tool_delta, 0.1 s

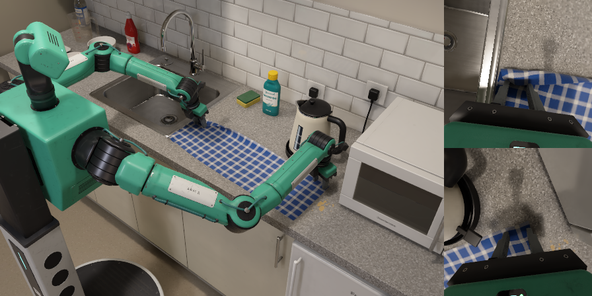R 338 1122 1164, 14 98 16, 56 6 -83, 38. L -110 1122 1533, 20 95 24, 77 0 -64, 38. Camera 1139, -1 64 77, 100 1 0

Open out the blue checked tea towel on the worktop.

R506502480501499501501 L505500479500499500501
